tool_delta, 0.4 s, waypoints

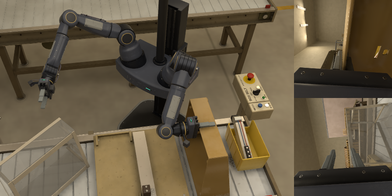R -497 1297 1077, 1 -1 -100, 0 100 -1, 40. L 320 1260 925, 99 0 16, 0 100 0, 4. Camera 1628, 1 76 65, 100 -2 0

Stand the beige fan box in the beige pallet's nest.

R500500500 L501490500500500500496
